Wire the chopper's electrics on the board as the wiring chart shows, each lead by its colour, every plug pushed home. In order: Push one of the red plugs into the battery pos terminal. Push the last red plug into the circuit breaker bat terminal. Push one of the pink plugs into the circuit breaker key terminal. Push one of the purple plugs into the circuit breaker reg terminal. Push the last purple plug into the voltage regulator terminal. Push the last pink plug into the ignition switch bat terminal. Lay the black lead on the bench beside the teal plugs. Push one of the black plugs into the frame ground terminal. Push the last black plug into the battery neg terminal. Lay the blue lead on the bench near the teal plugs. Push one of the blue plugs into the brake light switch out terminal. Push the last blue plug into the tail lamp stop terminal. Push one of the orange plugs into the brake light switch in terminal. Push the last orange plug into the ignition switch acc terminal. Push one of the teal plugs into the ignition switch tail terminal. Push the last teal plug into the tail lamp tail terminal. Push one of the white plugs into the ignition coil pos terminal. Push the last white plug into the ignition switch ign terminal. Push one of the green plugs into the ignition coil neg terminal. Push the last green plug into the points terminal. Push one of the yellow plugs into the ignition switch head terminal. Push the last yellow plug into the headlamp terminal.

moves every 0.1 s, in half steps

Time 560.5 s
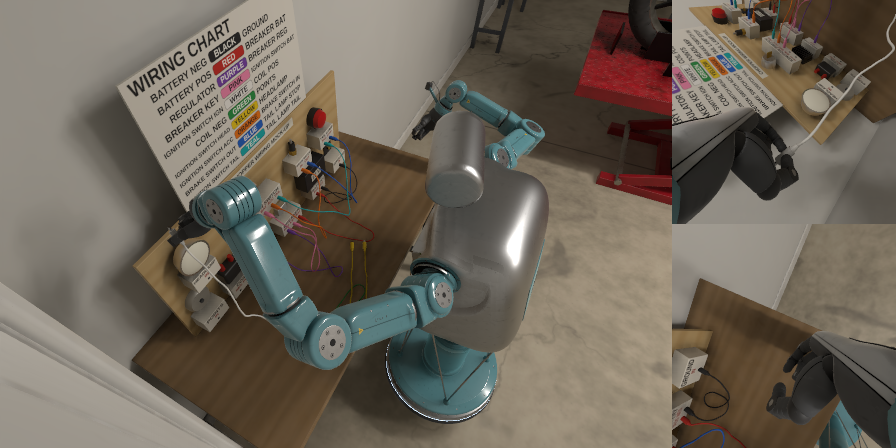C551 R556739546422541452516587547010t517529607i518565608m507543574e645719515 L411643364413544478502460408000t518465606i519444607m506455563e481663319

L488492509500512504500
L488492509501512503500
L488492509501512503500
L486494508500512504500
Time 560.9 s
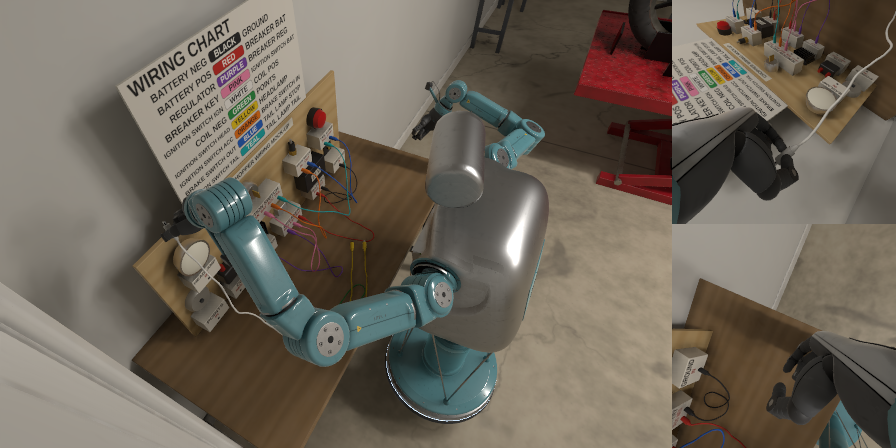C551 R556739546422541452516587547010t517529607i518565608m507543574e645719515 L408642366410542486495460409000t518465606i519444607m506455563e480663321

L487496506500510504500
L492496505501508503500
L495498504501506503500
hold
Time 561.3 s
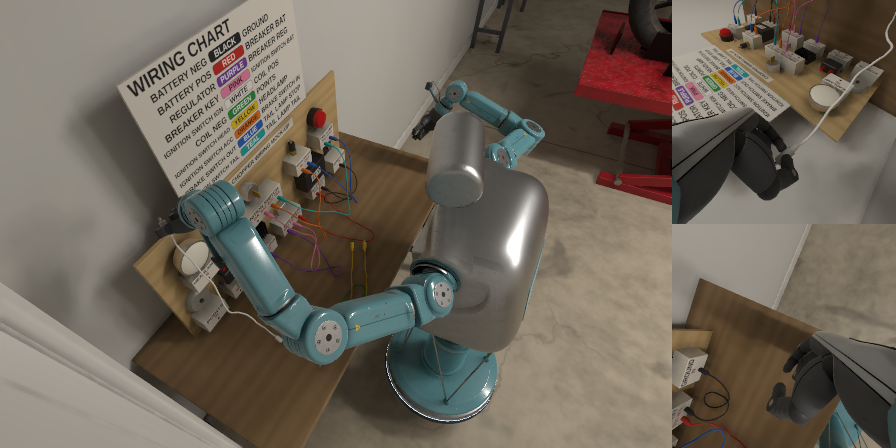C551 R556739546422541452516587547010t517529607i518565608m507543574e645719515 L406641367409540492490460409000t518465606i519444607m506455563e479663321

L497500501
hold
hold
hold
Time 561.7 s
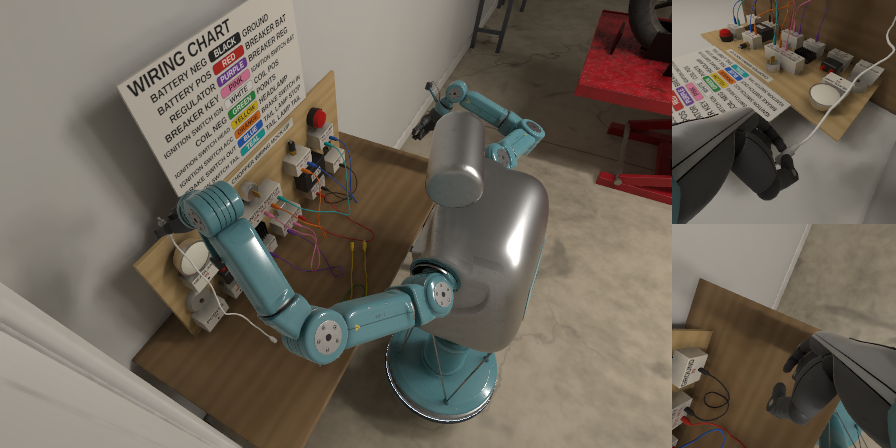C551 R556739546422541452516587547010t517529607i518565608m507543574e645719515 L406641367409540492490460409000t518465606i519444607m506455563e479663321

hold
hold
hold
hold
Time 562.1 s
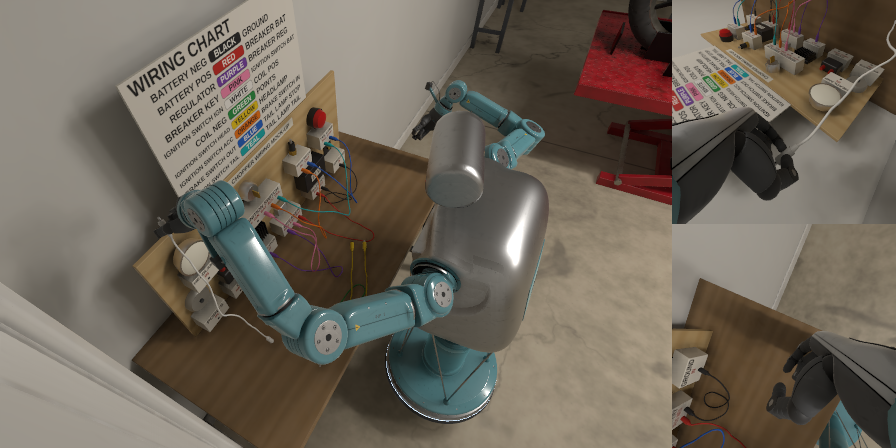C551 R556739546422541452516587547010t517529607i518565608m507543574e645719515 L406641367409540492490460409000t518465606i519444607m506455563e479663321

hold
hold
hold
hold
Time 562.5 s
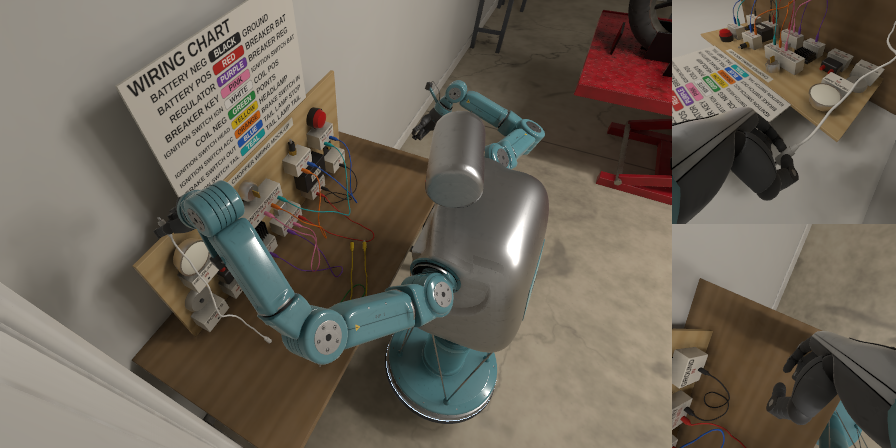C551 R556739546422541452516587547010t517529607i518565608m507543574e645719515 L406641367409540492490460409000t518465606i519444607m506455563e479663321

hold
Re496514502 L488498504502504501500e494504517
L478496505503508502500
L488498500503510502500
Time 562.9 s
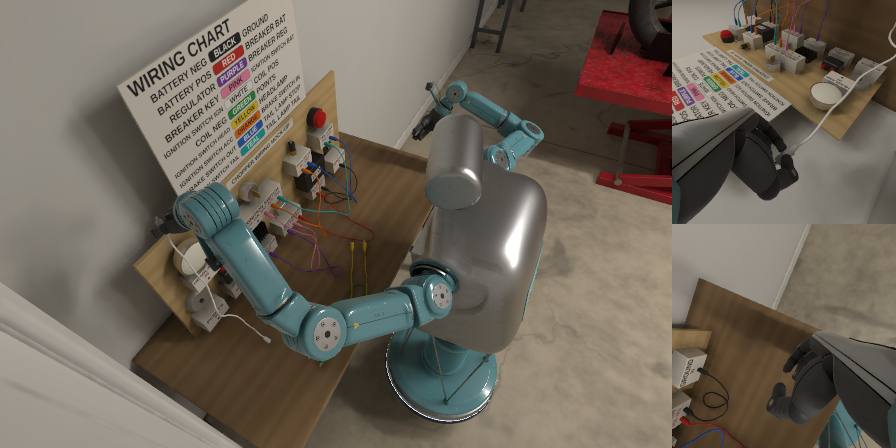C551 R556739546423541452517587547010t517529607i518565608m507543574e645721515 L403641368408540495488461409000t518465606i519444607m506455563e478664324

L514496490505512503500
L544506475502510501500
L564512469498508499500
L574512468
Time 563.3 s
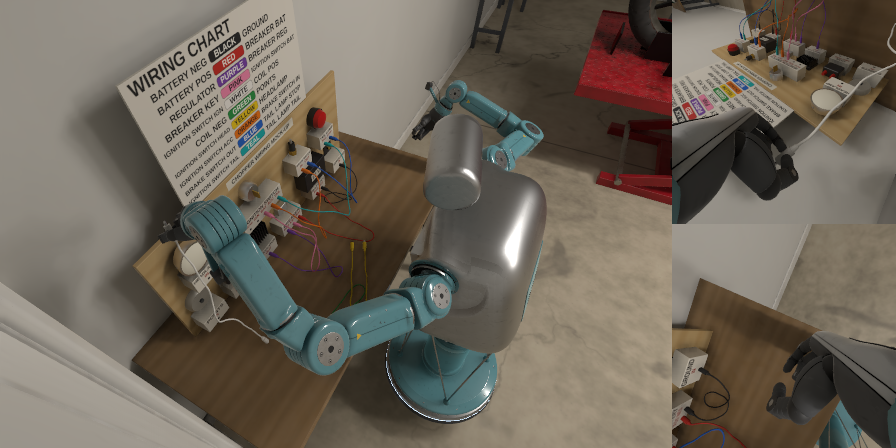C551 R556739546423541452516587547010t517529607i518565608m507543574e645721515 L411641364408539502482461410000t518465606i519444607m506455563e480667317

L577512468499504497500
L575514467500506496500
L574518468501508494500
L574518468507508493500
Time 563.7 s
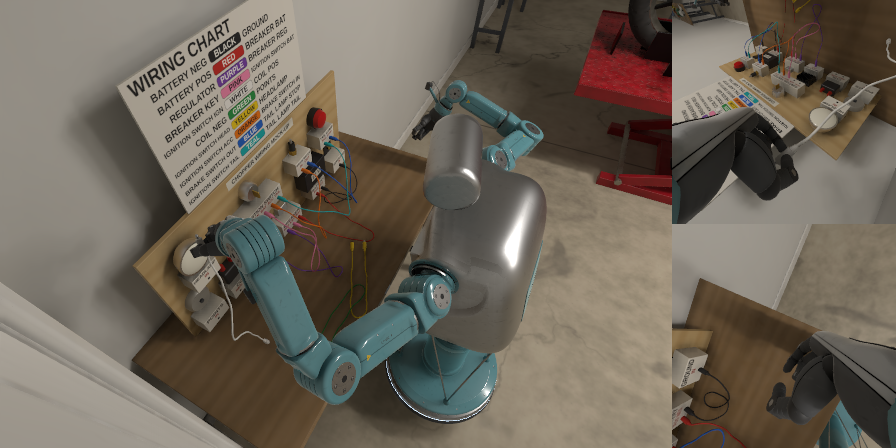C551 R556739546423541452516587547010t517529607i518565608m507543574e645721515 L427644358409540506477462410000t518465606i519444607m506455563e485673307

L576520469511508490500
L575526471514510490500
L574532475514510490500
L574536480515510488500
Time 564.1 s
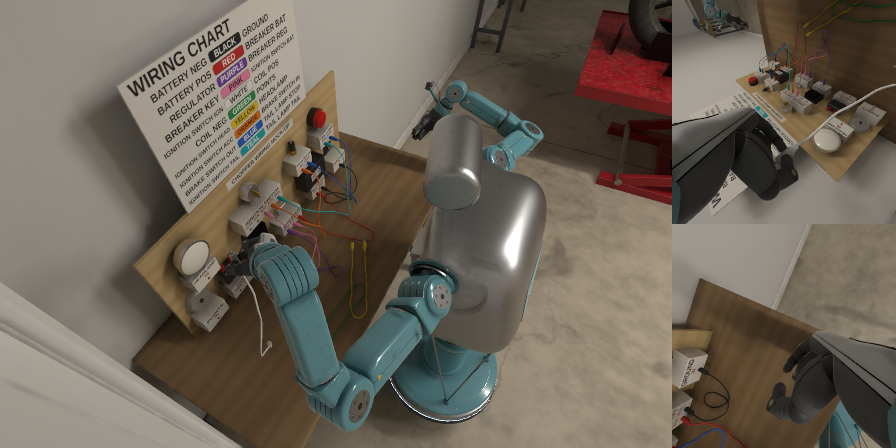C551 R556739546422541452516587547010t517529607i518565608m507543574e645721515 L441649353411544514471470409000t518465606i519444607m506455563e491682299

L573538482517510487500
L565546482519510488500
L556558483517512487500
L536572484508514484500
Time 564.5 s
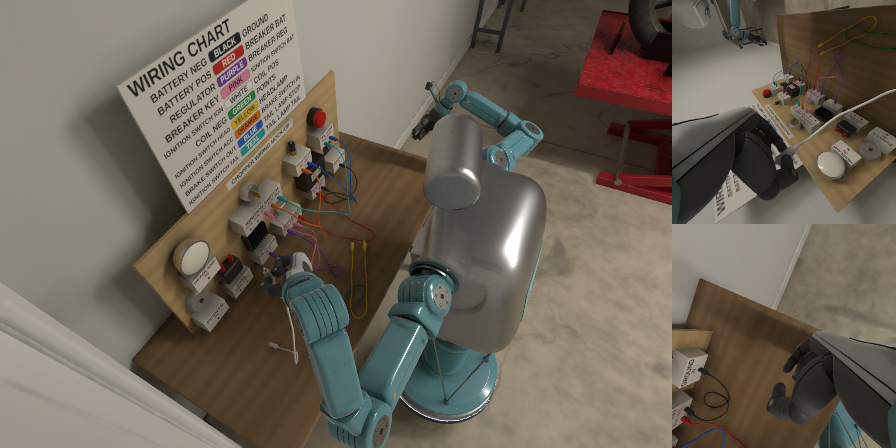C551 R556739546422541452516587547010t517529607i518565608m507543574e644721515 L456658349416548526463484409000t518465606i519444607m506455563e500694291

L515580488498514480500
L501582491493512481500
L494580494489510484500
L493580493485510486500
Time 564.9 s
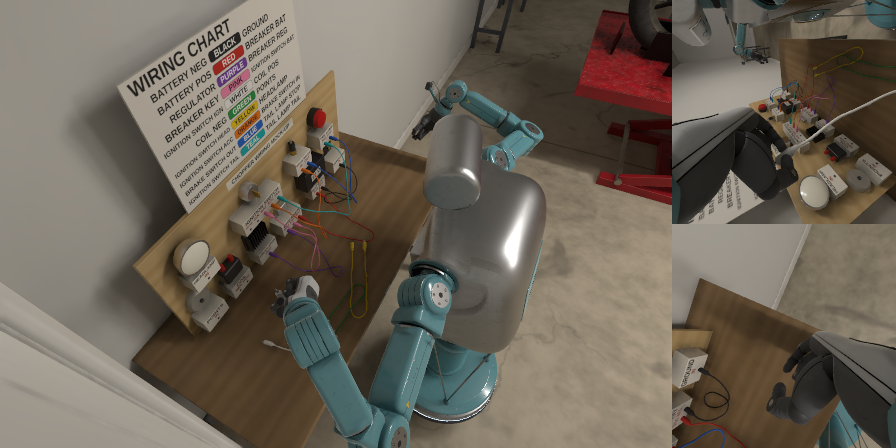C551 R556739546423541452516587547010t517529607i518565608m507543574e644721515 L459677347426559532452488413000t518465606i519444607m506455563e507703287

L491580492485510486500e520522494
L492582490487510487500
L493584489489508488500
L494584487487508487500e522520495
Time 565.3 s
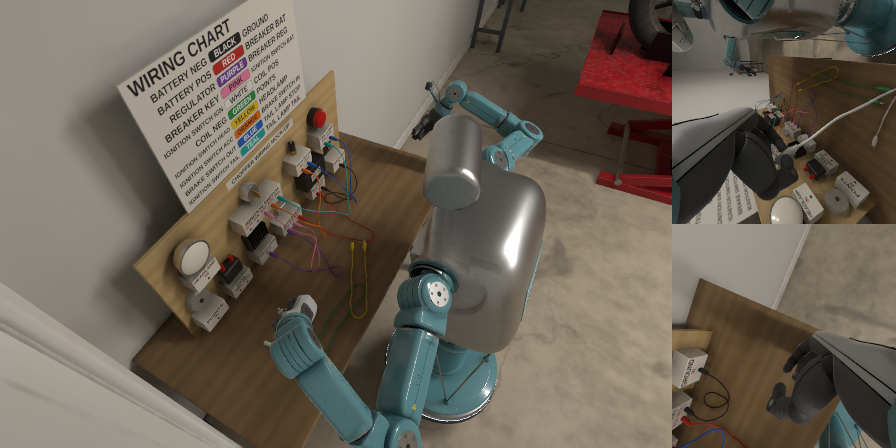C551 R556739546423541452516587547010t517529607i518565608m507543574e644721515 L457693345433567531446484417000t518465606i519444607m506455563e513707285

L493580484488508485500
L489578488489502484500
L487580490490496482500
L482580491492490479500e508504498
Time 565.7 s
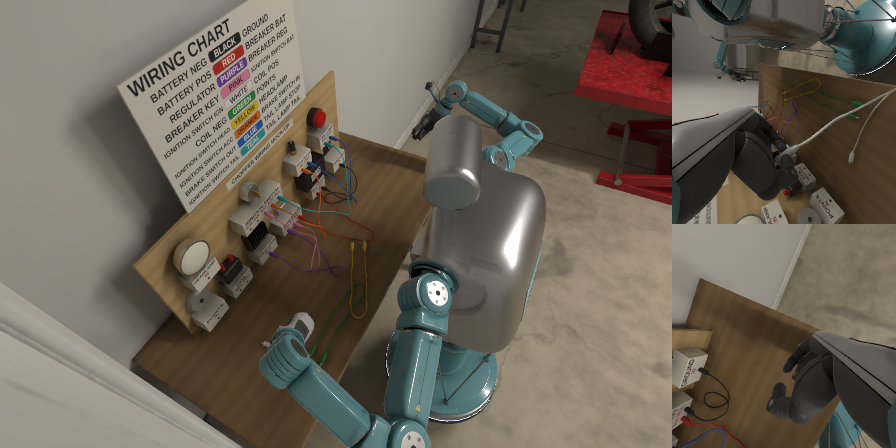C551 R556739546422541452516587547010t517529607i518565608m507543574e644721515 L455713342443578526442484420000t518465606i519444607m506455563e516709284

L474580489493486477500
L467578489495484478500
L465578492494484480500
L464574494495484478500
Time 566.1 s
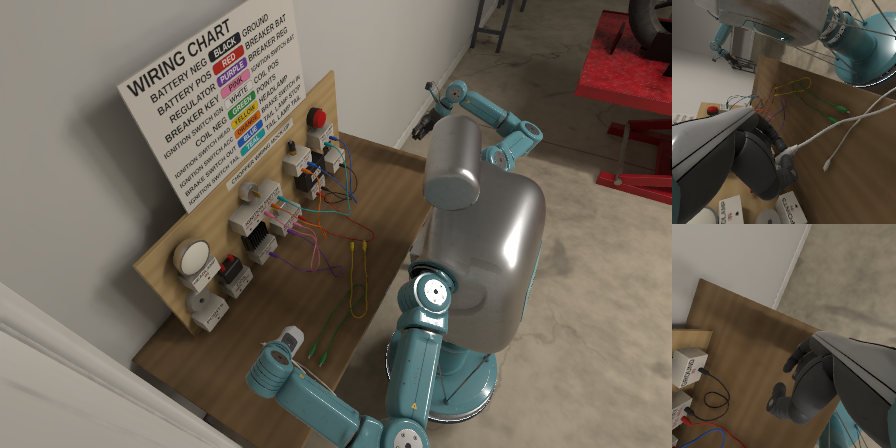C551 R556739546422541452516587547010t517529607i518565608m507543574e644721515 L450730340455587518448490415000t518465606i519444607m506455563e515708284

L458570495495484478500
L457568497495484478500
L458568500495484478500
L457570501496484483500
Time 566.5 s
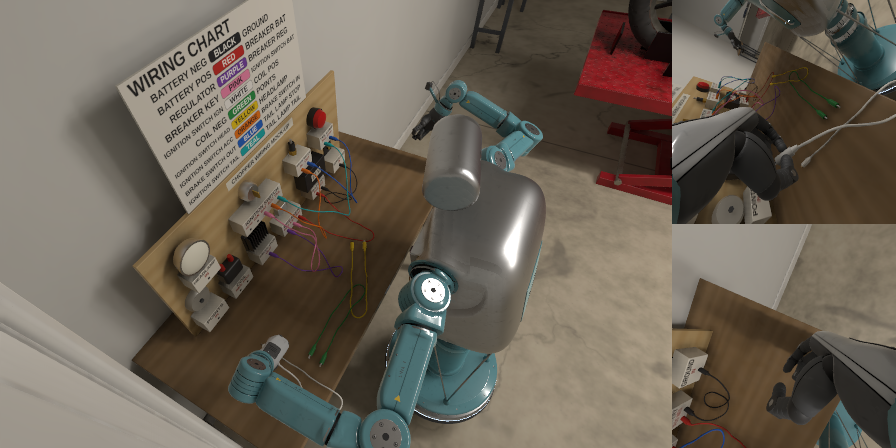C551 R556739546423541452516587547010t517529607i518565608m507543574e644721515 L442744339467594511456495410000t518465606i519444607m506455563e507704287

L456570503499486490500
L453566511500486496500
L451560519502488497500
L446558526502488497500
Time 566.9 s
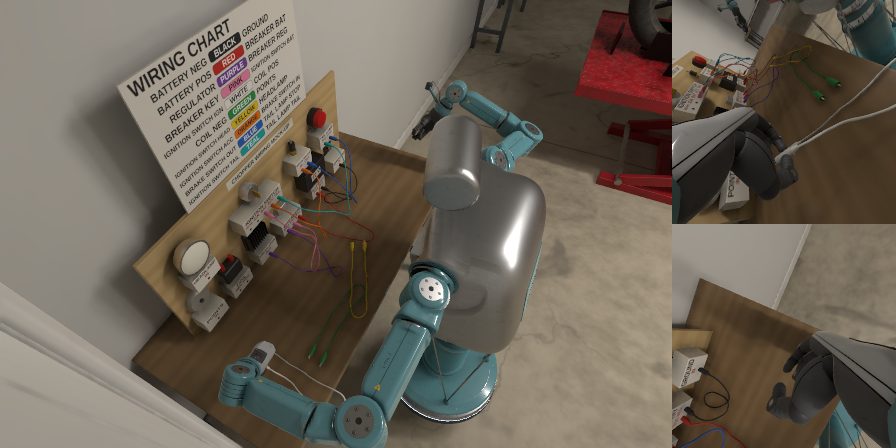C551 R556739546423541452516587547010t517529607i518565608m507543574e644721515 L432760341474596507466498406000t518465606i519444607m506455563e497702292

L443558528502488497500e438484544
L446554526501490498500
L454546521501492498500
L464538516501492498500
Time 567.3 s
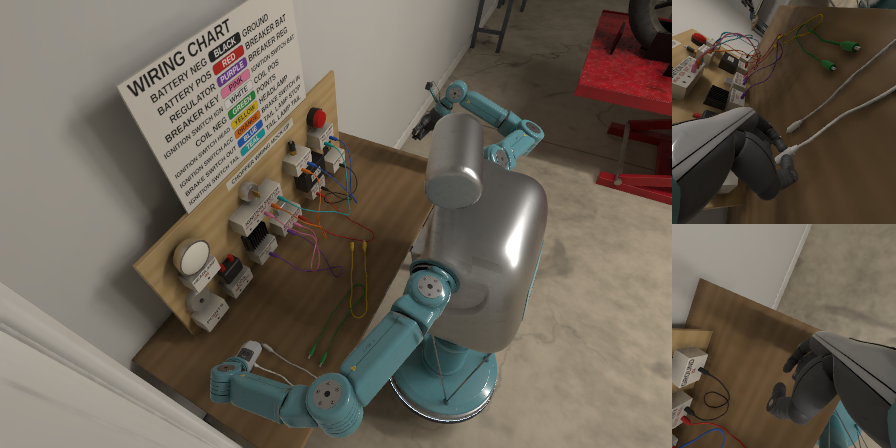C551 R556739546423541452516587547010t517529607i518565608m507543574e645720515 L421772346476597506473500404000t518465606i519444607m506455563e485700301

L471524513e471500527
L485512505
L494502501
hold
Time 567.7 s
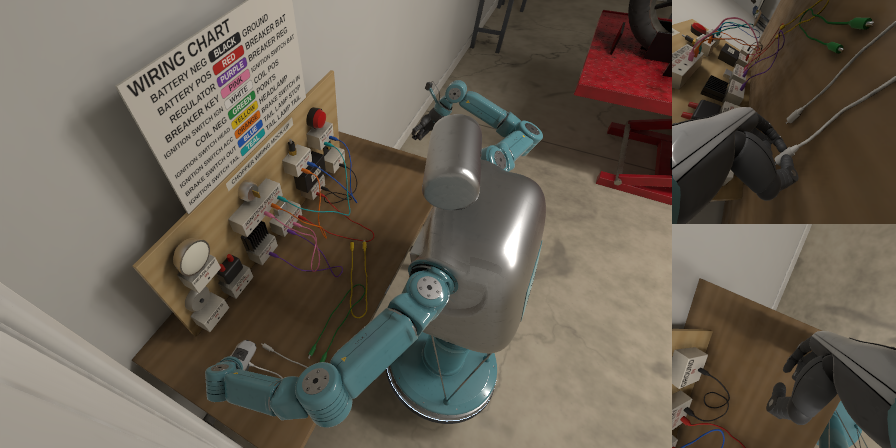C551 R556739546422541452516587547010t517529607i518565608m507543574e644721515 L417775347476597506475500403000t518465606i519444607m506455563e481700305

Lt501491496i501508496
hold
hold
L497508501499500494500
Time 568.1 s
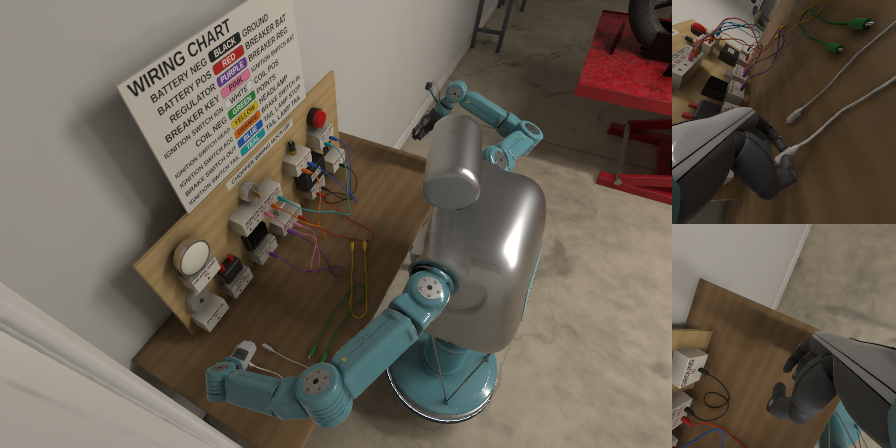C551 R556739546422541452516587547010t517529607i518565608m507543574e644721515 L417775347476597506475500403000t518465606i519444607m506455563e481700305

L494516501497500489500
L492520505497502486500
L493520503496502488500
L493522503496502488500
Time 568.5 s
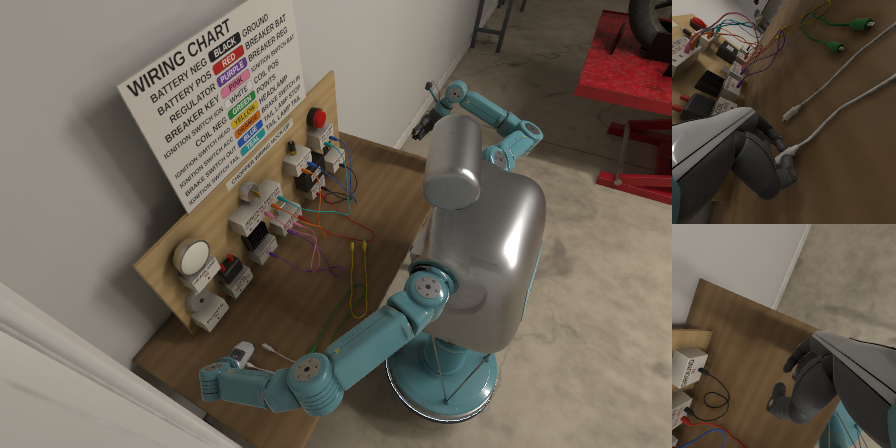C551 R556739546423541452516587547010t517529607i518565608m507543574e644721515 L416779348485599504474500403000t518465606i519444607m506455563e476701311

L492520505497500489500
L494514506
hold
hold
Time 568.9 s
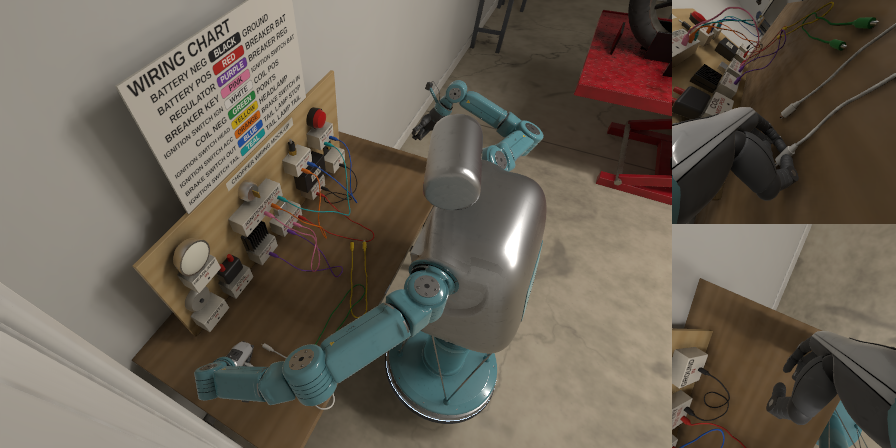C551 R556739546422541452516587547010t517529607i518565608m507543574e644721515 L415781348490599503474501403000t518465606i519444607m506455563e473703316

hold
L500500500
hold
hold
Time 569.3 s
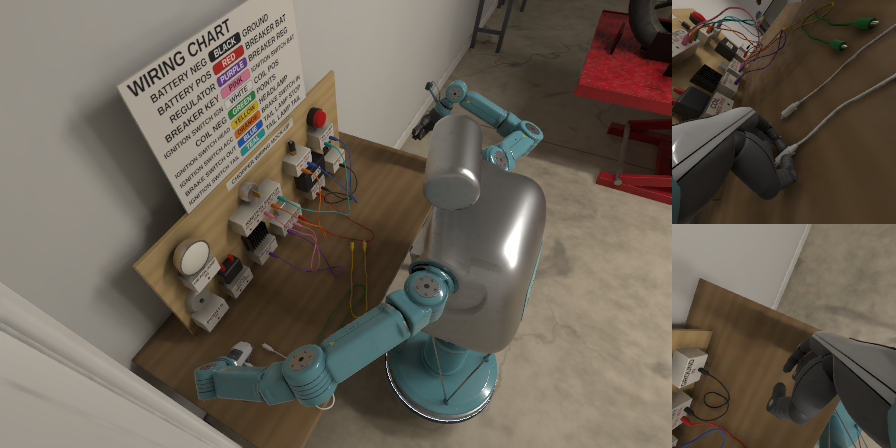C551 R556739546422541452516587547010t517529607i518565608m507543574e644721515 L415781348490599503474500403000t518465606i519444607m506455563e473703316

hold
L500500500
hold
hold
hold
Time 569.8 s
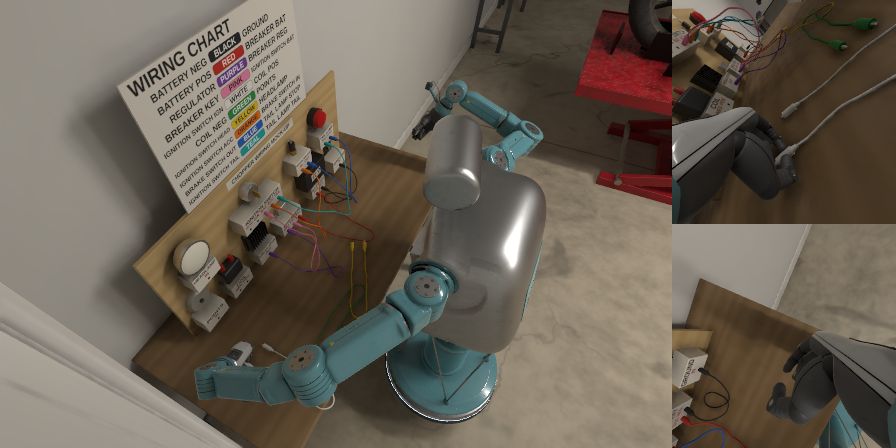C551 R556739546422541452516587547010t517529607i518565608m507543574e644721515 L415781348490599503474500403000t518465606i519444607m506455563e473703316

L500500500
hold
hold
hold
hold
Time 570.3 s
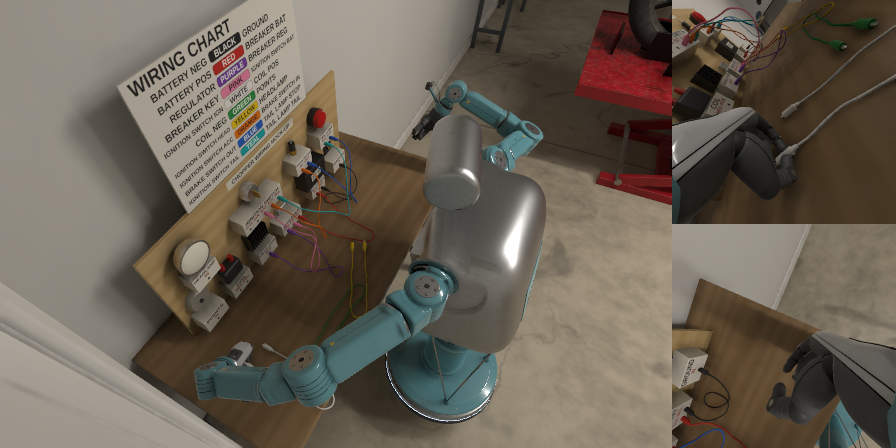C551 R556739546422541452516587547010t517529607i518565608m507543574e644721515 L415781348490599503474500403000t518465606i519444607m506455563e473703316

Lt501495498i501504498
Lt500499500i500501500
Lt500501500i500499500
Lt500502500i500498500
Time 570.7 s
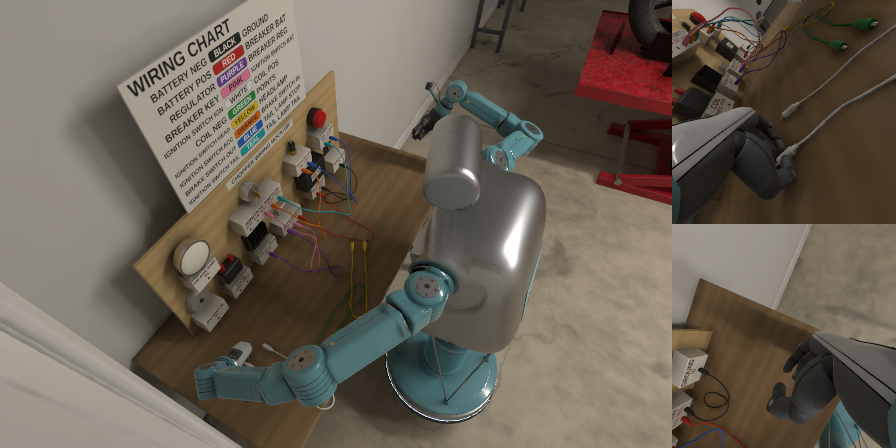C551 R556739546422541452516587547010t517529607i518565608m507543574e644721515 L415781348490599503474500403001t518465606i518443608m506455563e473703316

Lt500503501i500498500
Lt500504501i499497500
Lt500506500i499493500m500501504
Lt500504499i499494500m500502507
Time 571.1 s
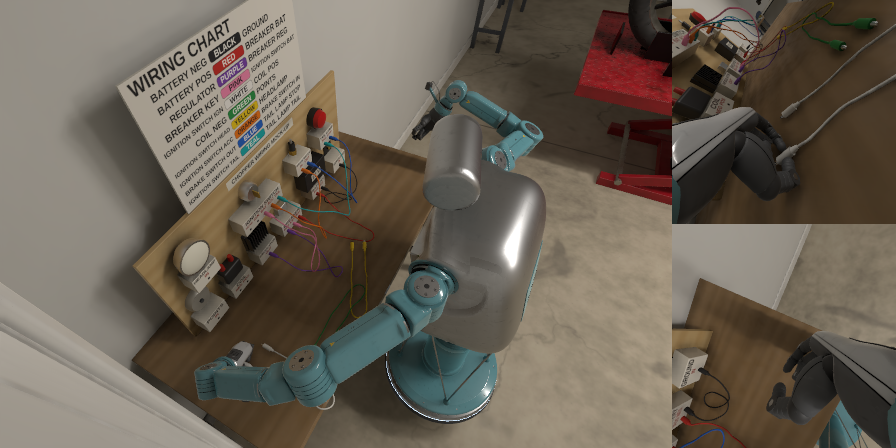C551 R556739546422541452516587547010t517529607i518565608m507543574e644721515 L415781348489599503474500403008t518470607i518439608m506455564e473703316

Lt500501499m500502507
Lm500500506
Lm500499504
Lm500499503
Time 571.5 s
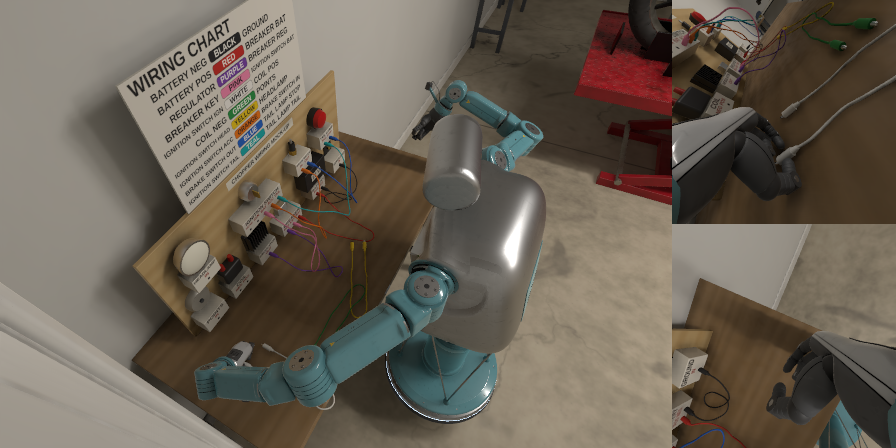C551 R556739546422541452516587547010t517529607i518565608m507543574e644721515 L415781348489599503474500403010t518471606i517435608m506457572e473703316

hold
hold
L498488499
L497476501500502500500
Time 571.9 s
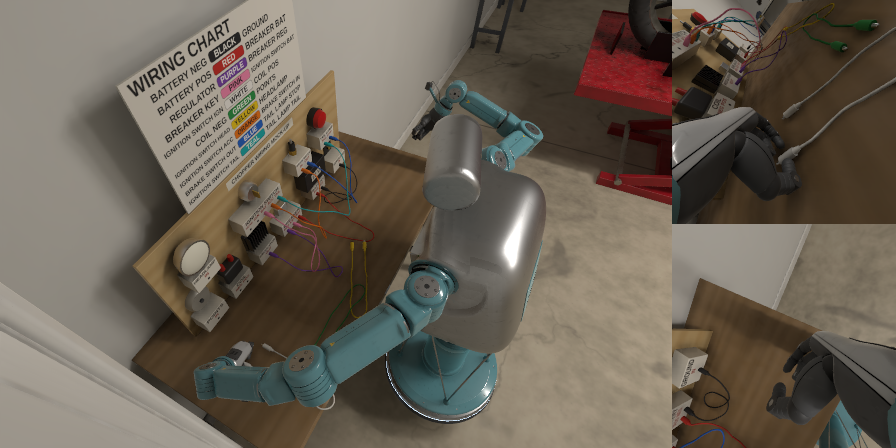C551 R556739546423541452516587547010t517529607i518565608m507543574e644721515 L415779348489599503474500403010t518471606i517435608m506456574e473703315

L499466502497508501500
L503462502496514502500
L506466501493522503500
L510476499491530504500
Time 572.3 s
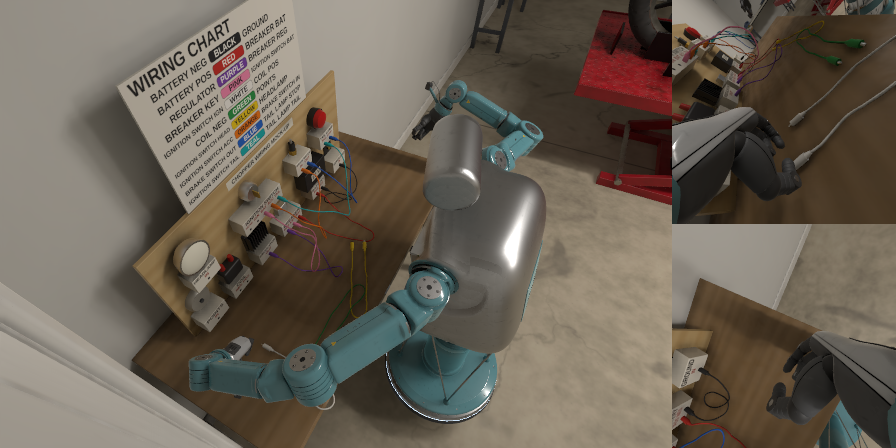C551 R556739546422541452516587547010t517529607i518565608m507543574e644721515 L416772348488599501462496408010t518471606i517435608m506456574e474699315

L513482498490534505500
L517486499491534506500
L520490498491534506500
L523492498490534505500
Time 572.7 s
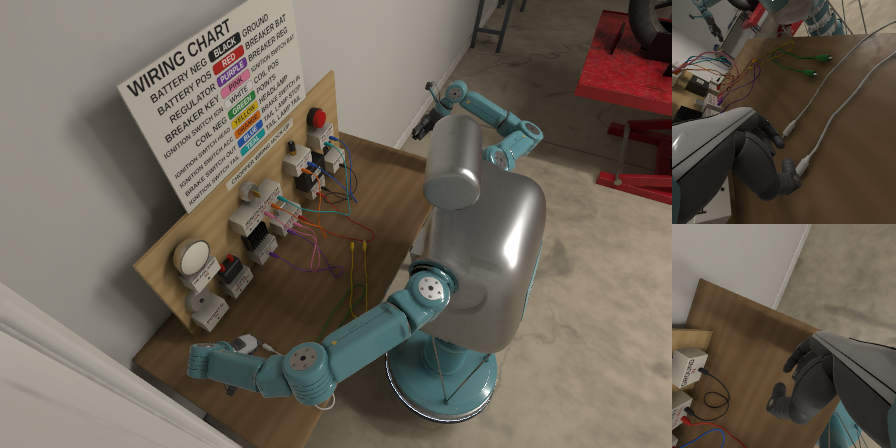C551 R556739546422541452516587547010t517529607i518565608m507543574e644721515 L419769348483599498441488420010t518471606i517435608m506456574e474697315

L524490499490534505500
L523490500490534505500
L525492501490534505500
L525492501491534506500
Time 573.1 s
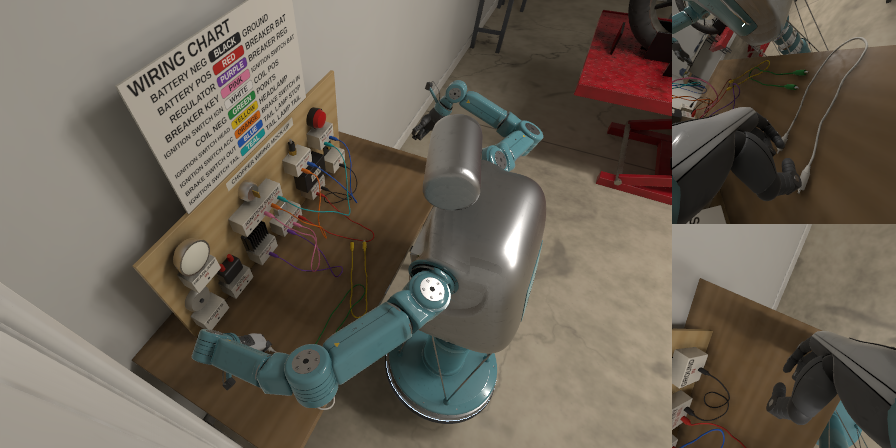C551 R556739546422541452516587547010t517529607i518565608m507543574e644721515 L424767348478597495423480439010t518471606i517435608m506456574e475695313

L525492501491534506500
L521494501490532505500
L518494502490532505500
L515494502490534505500
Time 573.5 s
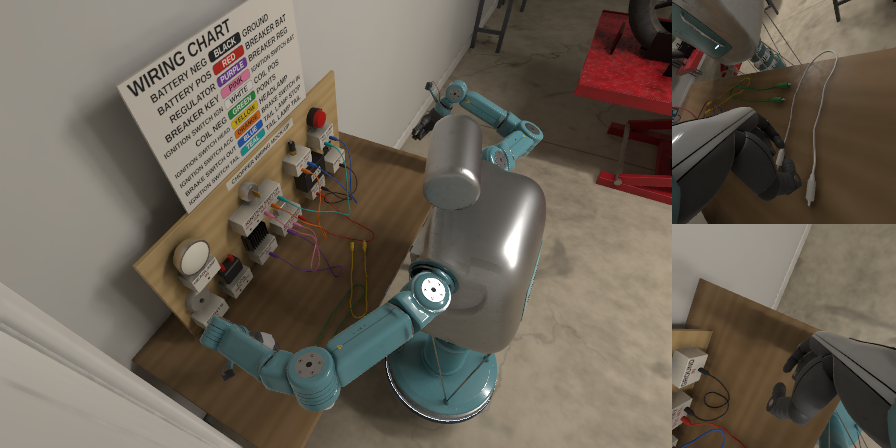C551 R556739546423541452516587547010t517529607i518565608m507543574e644721515 L428766348472596495412472461010t518471606i517435608m506456574e476693311

L513492506489534507500
L510490506488532509500e501502498
L508488505488530511500
L507488504488530511500
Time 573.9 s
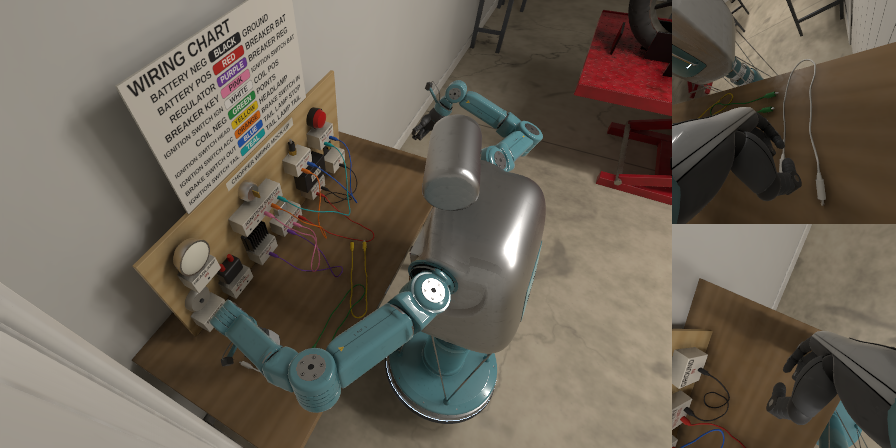C551 R556739546423541452516587547010t517529607i518565608m507543574e644721515 L430763349464593494408463485010t518471606i517435608m506456574e477693310

L506486506485532512500
L507486507485532512500
L507488507485530512500
L508490505485530512500
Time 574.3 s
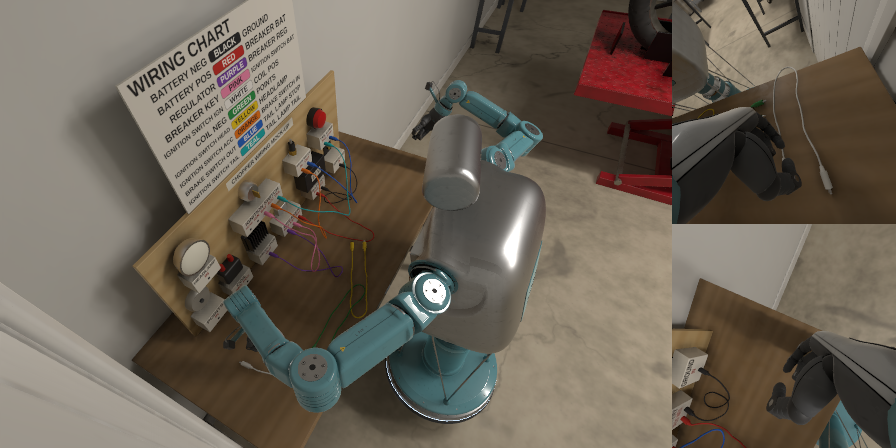C551 R556739546422541452516587547010t517529607i518565608m507543574e644721515 L431761350454588494412455511010t518471606i517435608m506456574e477692310

L508490505485530512500
L506490506488530511500
L506490506486530510500
L506492506485530512500
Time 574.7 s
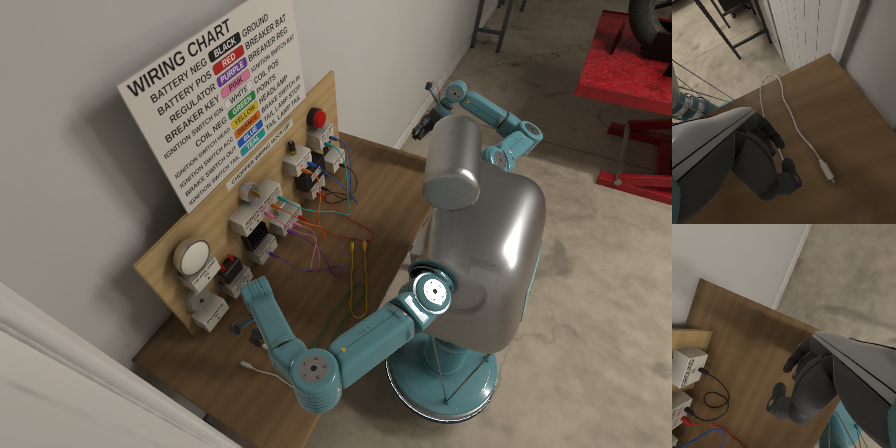C551 R556739546423541452516587547010t517529607i518565608m507543574e644721515 L432758352445584497421450535010t518471606i517435608m506456574e478691309

L505492508485530512500
L504494505486530510500
L505498503486532510500
L503502502486532508500
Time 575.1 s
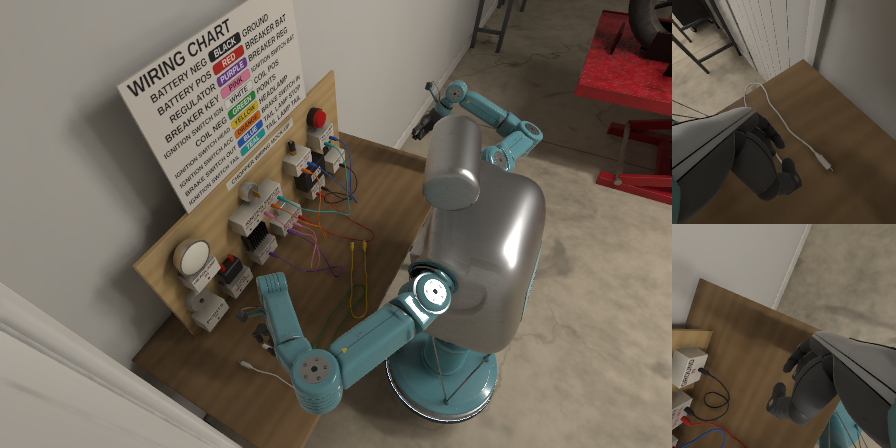C551 R556739546423541452516587547010t517529607i518565608m507543574e644721515 L433757353439579501434448554010t518471606i517435608m506456574e478691309

L503502502485532505500
L502504504485532502500
L502504504485532502500
L502504504485532502500
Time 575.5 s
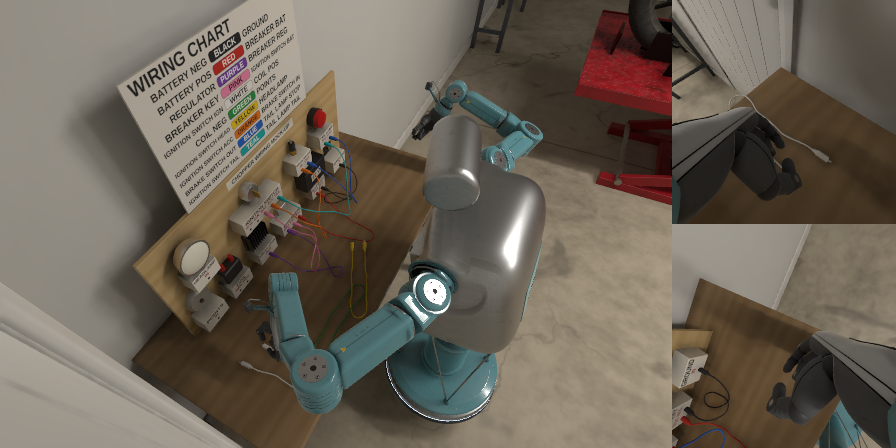C551 R556739546423541452516587547010t517529607i518565608m507543574e644721515 L433758354438578508453455576010t518471606i517435608m506456574e478692309

L502504504486532503500
L502506501486532503500
L502508501485532502500
L501510503485532502500
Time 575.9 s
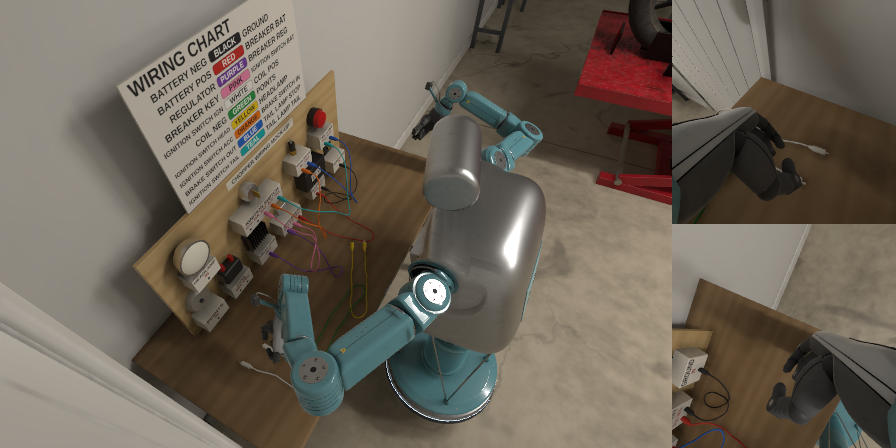C551 R556739546422541452516587547010t517529607i518565608m507543574e644721515 L434759355439578514473463589010t518471606i517435608m506456574e478693309

L498512503485532502500
L501512503485532502500e503516495
L501514503485532502500
L501516503486532503500
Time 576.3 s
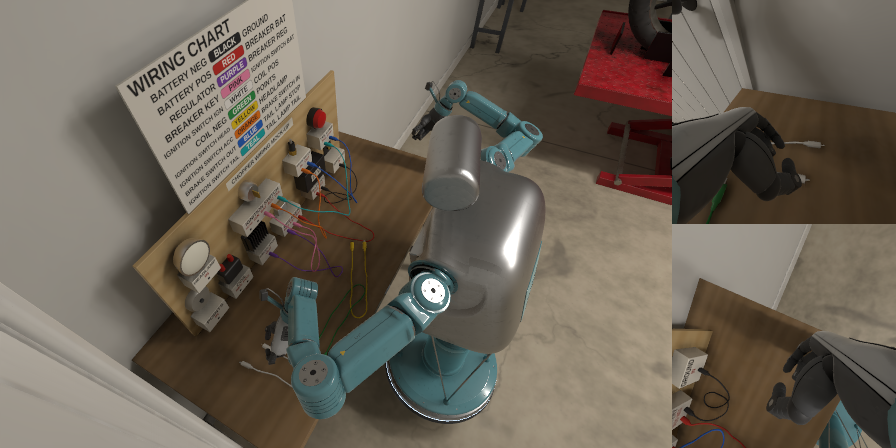C551 R556739546423541452516587547010t517529607i518565608m507543574e644722515 L434762356442579519496474596010t518471606i517435608m506456574e479695308

L500516504486532503500
L501516506485532502500e506516494
L500518504485532502500
L501522503486532503500
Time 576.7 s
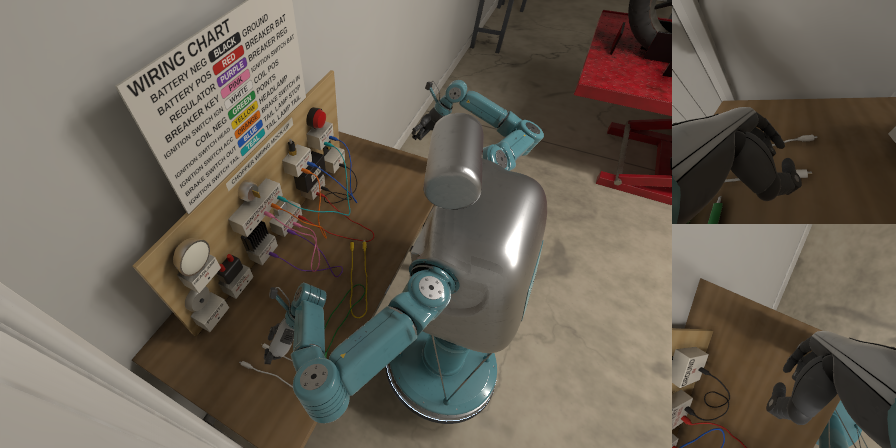C551 R556739546423541452516587547010t517529607i518565608m507543574e645720515 L434766357446581524520485597010t518471606i517435608m506456574e480698307

L500524504486534503500e508518491
L497522505485532502500
L496522502486530503500
L499520502488526504500e511516490
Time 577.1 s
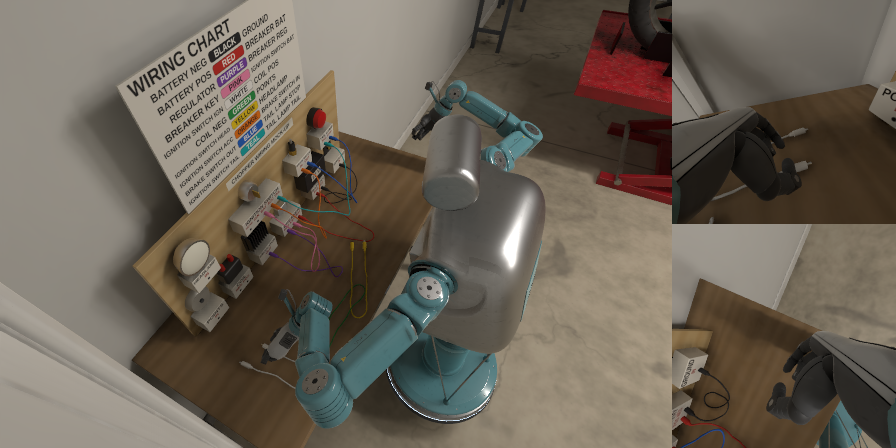C551 R556739546422541452516587547010t517529607i518565608m507543574e644721515 L433771358450582527542495591010t518471606i517435608m506456574e481701305

L499518502492520502500
L499514502493514500500
L498508503497508501500
hold
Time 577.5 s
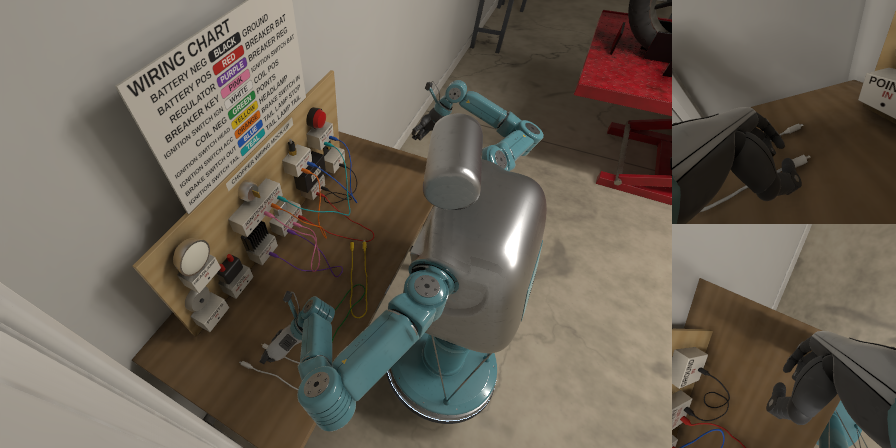C551 R556739546423541452516587547010t517529607i518565608m507543574e645721515 L433773358452583528550499587010t518471606i517435608m506456574e482703304

hold
L501500498500500500500
L500500500
L496502502
L492504505
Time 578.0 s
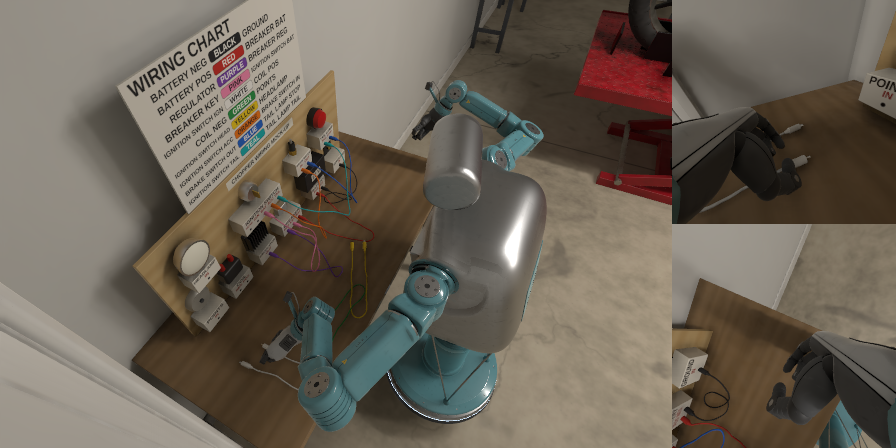C551 R556739546422541452516587547010t517529607i518565608m507543574e645721515 L433773358452583528550499587010t518471606i517435608m506456574e482703304

L489508507502498501500
L488514509
L489520507501498503500
L491524506501498503500
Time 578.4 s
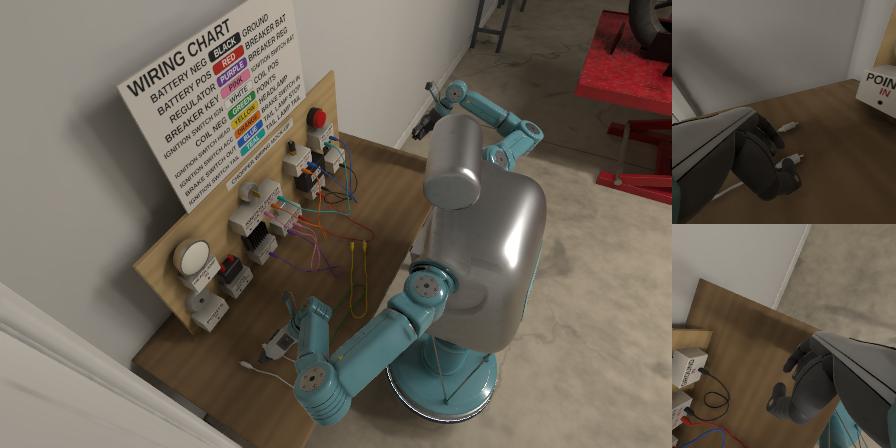C551 R556739546423541452516587547010t517529607i518565608m507543574e645721515 L431776360451582528549499587010t518471606i517435608m506456574e479704307

L495524504
L497522501500498500500
L500518500
L500514500
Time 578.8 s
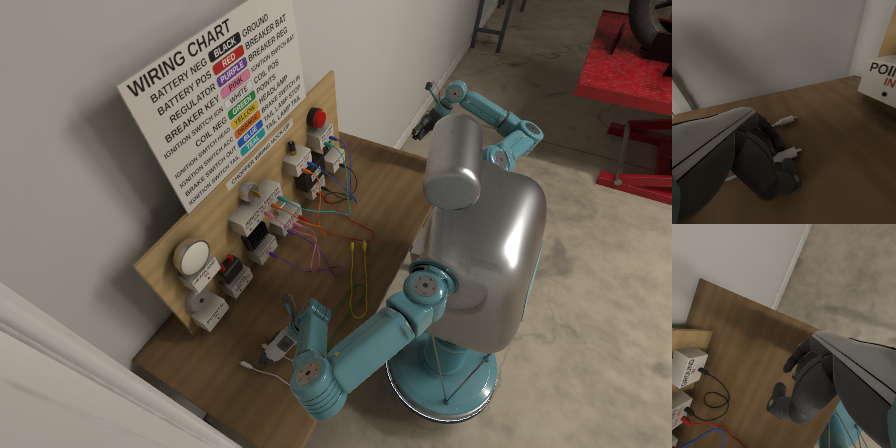C551 R556739546423541452516587547010t517529607i518565608m507543574e645721515 L430781360450582528547499588010t518471606i517435608m506456574e477705310

hold
L501504498m500500501
hold
hold
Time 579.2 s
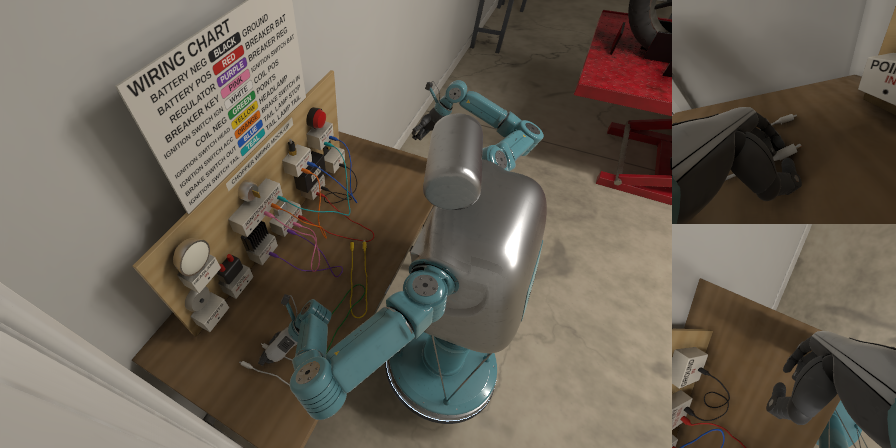C551 R556739546422541452516587547010t517529607i518565608m507543574e645721515 L430781360449582528547499588010t518471606i518435607m506456574e477705310

hold
Lt500496501i500504501
hold
Lt500496500i501505500
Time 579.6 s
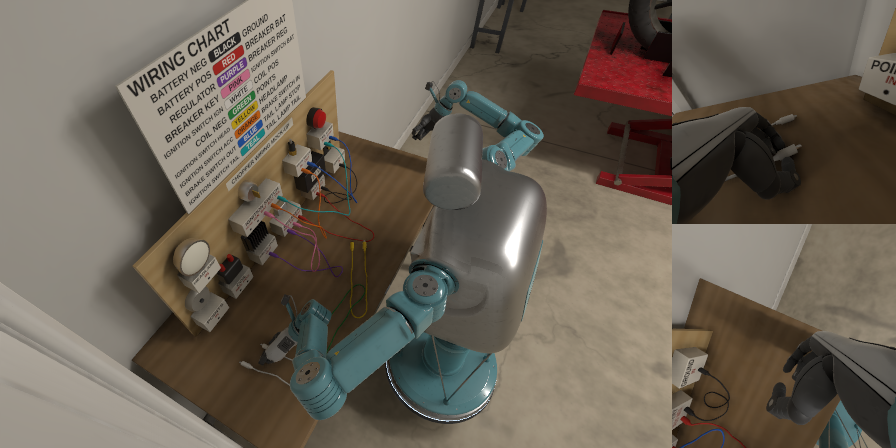C551 R556739546422541452516587547010t517529607i518565608m507543574e645721515 L430781360449582528547500588006t518468607i518438608m506456574e477705310

Li501505500
Lt500498500i501505500
Lt500501500i499500500
Lt500500499i500502499m500500499
